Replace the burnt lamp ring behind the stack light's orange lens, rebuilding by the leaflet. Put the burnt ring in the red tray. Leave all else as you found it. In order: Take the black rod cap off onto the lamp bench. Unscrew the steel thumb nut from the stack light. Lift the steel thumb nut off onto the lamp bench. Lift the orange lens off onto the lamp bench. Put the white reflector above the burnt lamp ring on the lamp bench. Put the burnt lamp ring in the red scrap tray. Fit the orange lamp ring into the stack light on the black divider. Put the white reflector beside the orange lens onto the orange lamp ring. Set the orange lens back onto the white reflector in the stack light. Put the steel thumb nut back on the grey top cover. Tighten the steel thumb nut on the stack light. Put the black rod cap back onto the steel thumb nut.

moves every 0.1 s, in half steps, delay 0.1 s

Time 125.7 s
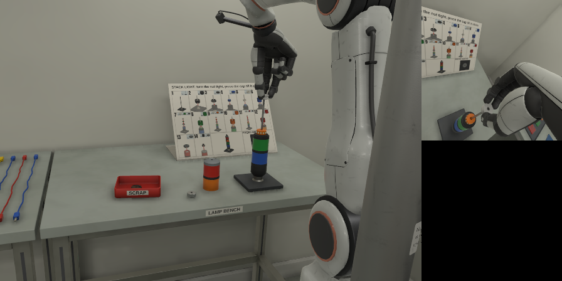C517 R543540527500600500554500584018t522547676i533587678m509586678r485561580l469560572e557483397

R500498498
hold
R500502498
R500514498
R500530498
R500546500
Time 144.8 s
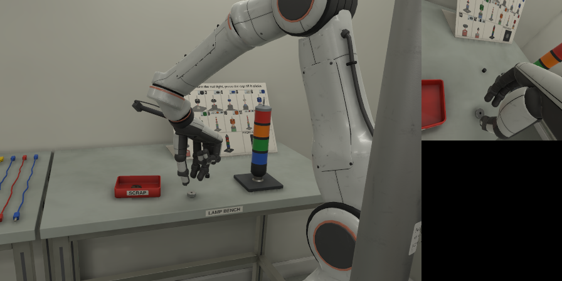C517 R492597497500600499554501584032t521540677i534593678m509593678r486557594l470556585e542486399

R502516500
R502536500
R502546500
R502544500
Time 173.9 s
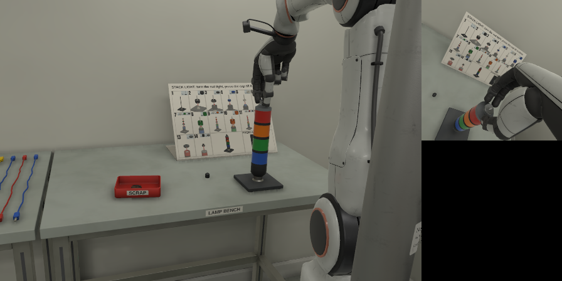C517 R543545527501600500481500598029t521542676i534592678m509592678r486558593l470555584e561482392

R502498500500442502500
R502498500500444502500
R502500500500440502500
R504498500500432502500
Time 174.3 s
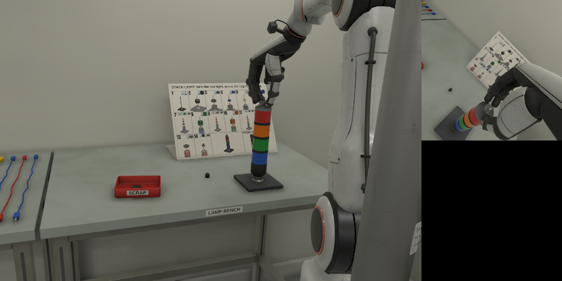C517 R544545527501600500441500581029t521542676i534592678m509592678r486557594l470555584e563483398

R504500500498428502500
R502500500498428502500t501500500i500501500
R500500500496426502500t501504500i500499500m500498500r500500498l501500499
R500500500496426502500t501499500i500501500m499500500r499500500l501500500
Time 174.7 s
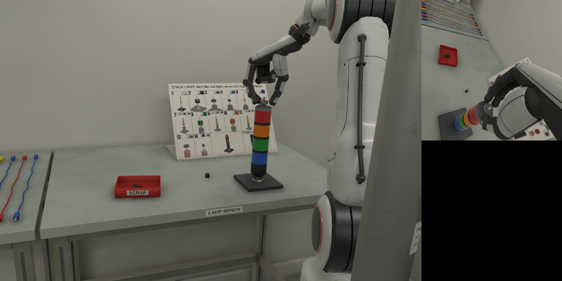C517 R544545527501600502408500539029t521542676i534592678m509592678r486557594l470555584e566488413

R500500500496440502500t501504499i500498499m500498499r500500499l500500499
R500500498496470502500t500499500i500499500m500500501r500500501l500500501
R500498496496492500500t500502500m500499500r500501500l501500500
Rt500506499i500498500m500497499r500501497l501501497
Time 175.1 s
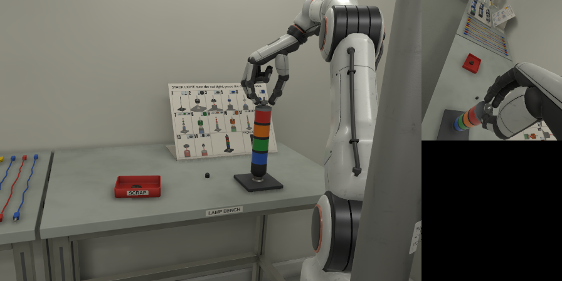C517 R544545528500600501400500505026t522544676i534591677m509590678r486557593l470555584e568497429

Rt501512497i499495498m500494497r500500496
Rt500496501i500497501m500496501r500500501l500500501
R498500498t500495501i500503501m500503501l500499503
Rt500501500i500501500m500502500r500500502l500499502
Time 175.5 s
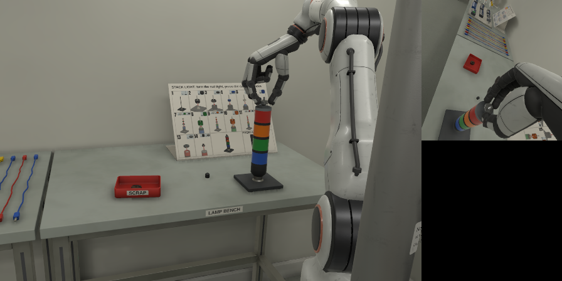C517 R544545528500600500400500505021t522545676i533589678m509587678r486557592l470556583e568498430

Rt500510498i500497498m500497498r500500496l500501497
R502498496500514500500t501514497i499494498m500493498l501501496
R500498496500544500500r500500496l501501496
R498496494502566500500r500500496l501501497
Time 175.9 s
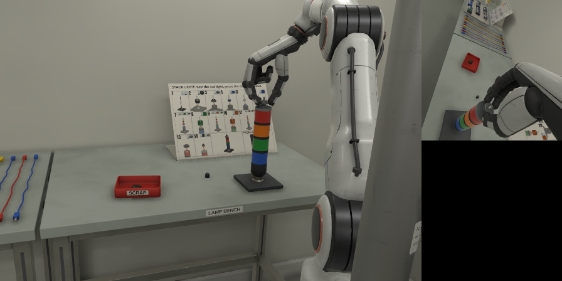C517 R544546528500600499401500513017t521548675i533588677m509586676r486557589l470557581e568497429

R498496494502574500500r500501496l501501497
R498496496504576500500r500501496l500501497
R498496496504574500500i500496499r500501496l500501497
R496496496504570500500
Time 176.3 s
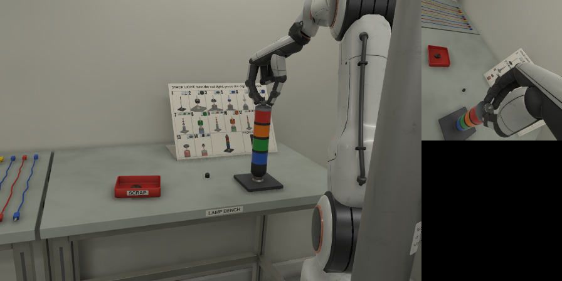C517 R544546527500600498423501564017t521548676i533588677m509586677r486558585l470558576e565487411

R496496496504564500500t502511497r499501496l500501497
R496496496504560498500
R496496498504558498500
R496496498504556498500t503511497m500495498r500502499l500500499
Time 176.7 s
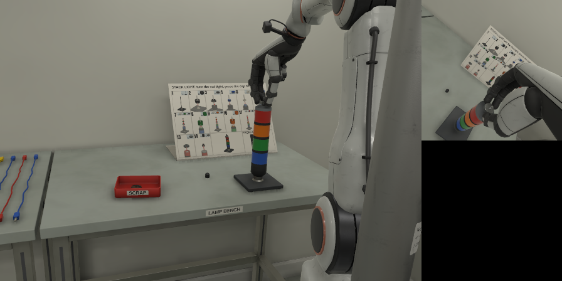C517 R544546527499600499461501592017t520548676i534587677m509586677r486559580l469559573e563483397

R496496498502556498500
R496496500502556498500
R496496500500556498500
R496496500500560498500
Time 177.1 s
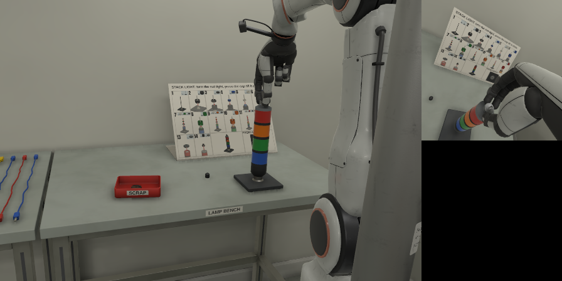C517 R544546527499600499503501600017t520548676i534587677m509586677r486560580l469559572e561482391

R496496500502566498500
R496496500502568498500t504511497r499501499
R496496502500572498500
R496496502498578498500
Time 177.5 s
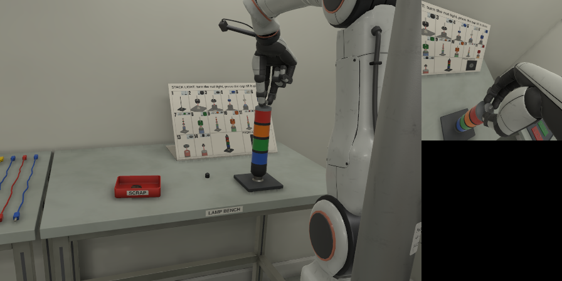C517 R543546527499600501551500586017t521548676i534587677m509586677r486561579l469559572e559482394

R498496504498584498500
R498496504498582498500
R498498502498576498500
R500498502498572500500
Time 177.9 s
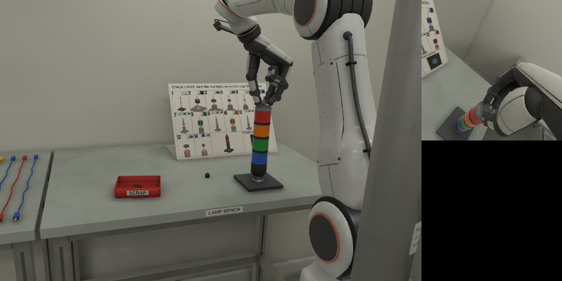C517 R543545527499600501592500540017t521548676i534587677m509586677r485561579l469559572e552487409

R500498502498554500500t502506499i499498500m500497499
R500498502496526500500t500499500i500499500m500499500
Ri500501500m500501500
R500498500498500500500t500498500i500502500m500501500
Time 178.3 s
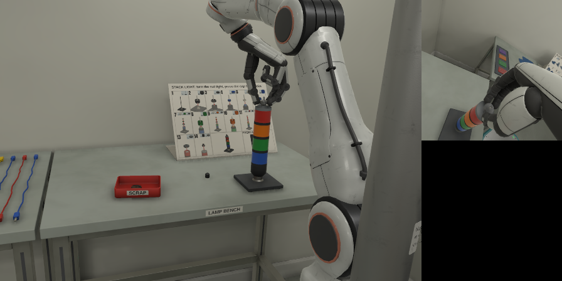C517 R543545527500600501600500510018t521548676i533588677m509586677r485561579l469559572e546494422

R500498500500484498500t500498500i500503500m500502500
R502498498500454498500
R502496496500434500500i500500499m500501499
R502494494502424502500i500498500
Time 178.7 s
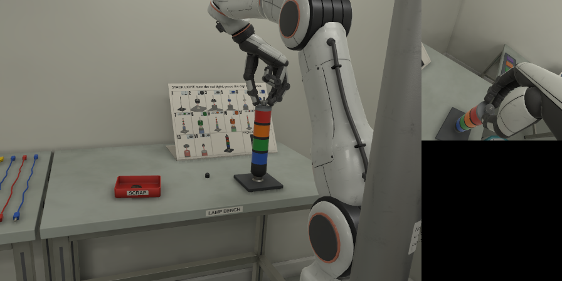C517 R543546528501600499595500531024t521545676i534591677m509589677r485561579l469559572e548491418

R500496496502418502500i500498500
R502494496504416500500t500498500i500499500m500501500r500499502l500499502
R502494496504420500500t500497500i500501500m500502501r501495505l500499505
R502494494504426502500i500502501r501497508l500498504
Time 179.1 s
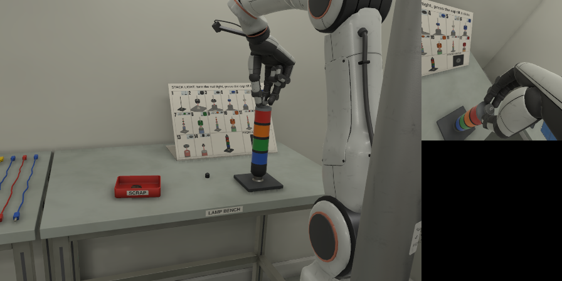C517 R543546527501600498559501580024t521544676i534589677m509590677r485560581l468559574e555484401

R502496496504428502500t501498500i500503501m500502501l502497505
R504496498504434502500r500500504l502498505
R504496498504440502500r500500503l501500503
R504496498504444504500r500500503l500500502
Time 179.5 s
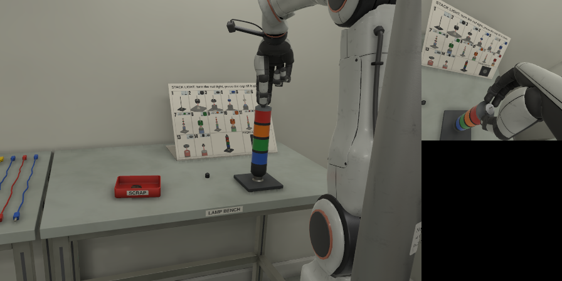C517 R543546527501600499511501599029t521541676i534592678m509592678r486557588l470556580e560482392

R504496498502444504500r500500503l500500503
R504498498502444502500r499500503
R502498500502444502500r499500503l501500502
R502498500500444502500l501500501
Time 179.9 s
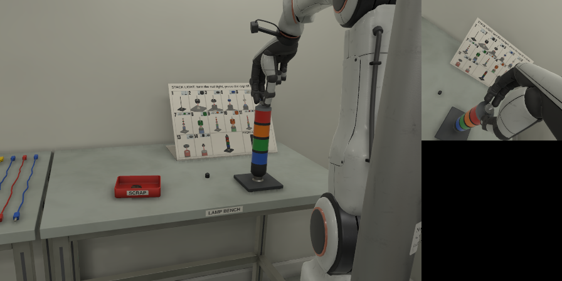C517 R544546527501600500468501595029t522541676i534592678m509592678r486557592l469556584e562482393

R504498500500442502500r500500501
R504498500500438502500
R502498500500432502500
R502500500498430502500t500498500
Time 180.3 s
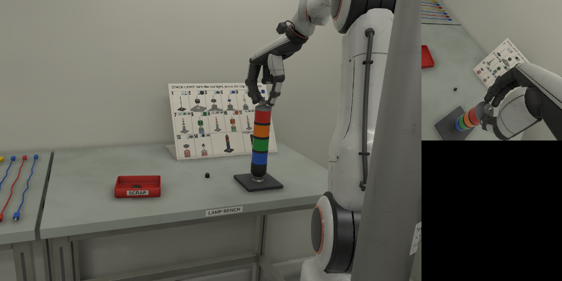C517 R544545527501600501430500571029t522541676i534592678m509592678r486557594l470556584e564484402

R502500500498426502500t500500501
R502500500498424502500t500505499i500498499m500497499r500500498l500500499
R502500500496426500500t500501500i500499500m500499500r500500501l500500501
R500500500496446500500t500503499i500498500m500498500r500500499l500500499
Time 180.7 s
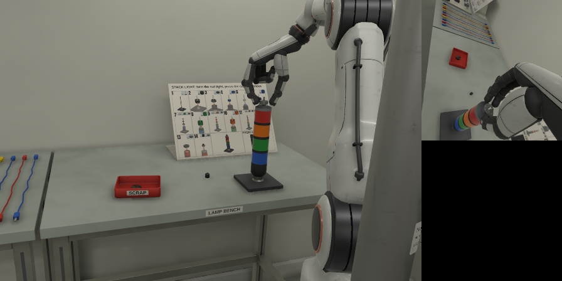C517 R544545527500600502403500522026t522543676i534591677m509591677r486557593l470556584e567491419

R500500500496474502500t500500501i500500501r500500501l500500501
Rt500502501i500496501m500496501
Rt500502500i500496500m500496500
R498496496498522500500t500504500i500494500m500495500
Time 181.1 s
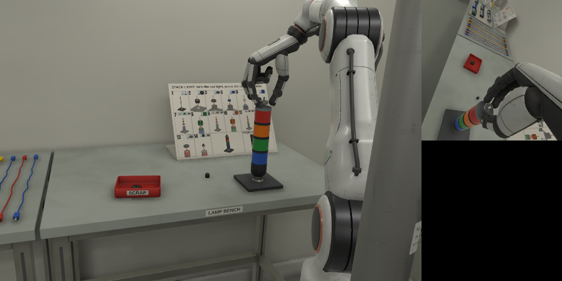C517 R544545528500600500400500504023t522544677i534589679m509588678r486557594l469556585e568497430

R500498496500552500500t500501500i500498500m500499500
R500496494502570500500t500505499i499497499m500498499r500500498l501500498
R500496494502574500500t501510497i499495498m499496498r500500496l501501496
R500496496502574500500t502513496i499493497m499494497r500500496
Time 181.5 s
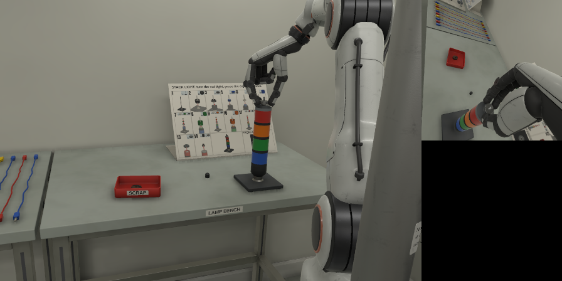C517 R544546527500600499406500535019t521546677i534586679m509586678r486557593l470556584e567491419

R500496496504574500500r500500496l501501496
R498494496504570498500t502512497i499493498m500494498r500500496l501501497
R498494496504564498500r500501496l501501497
R498494498504560498500r500501496l500501497
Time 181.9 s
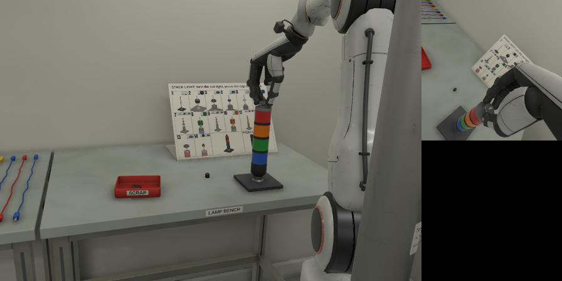C517 R544546527499600498444502583016t521548676i534585678m509585677r486557587l470557579e564484402

R498494498504558498500t503512497i498493498m500494498r500501496l500501497
R498494498504558498500
R498494498504556498500r500501496l500501497
R498496498502554498500
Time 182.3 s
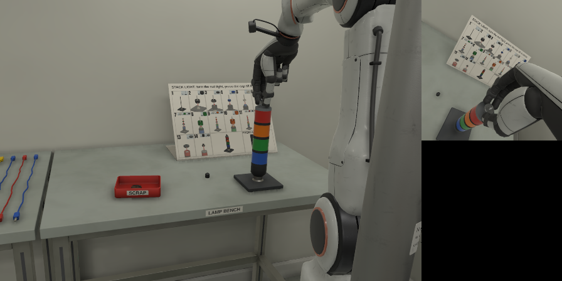C517 R544546527499600499485501599016t521547676i534585678m509585678r486558583l470558575e562482393

R498496498500556498500
R498494498500560498500r499502499l500500499
R498496498500566498500
R498496500500568498500
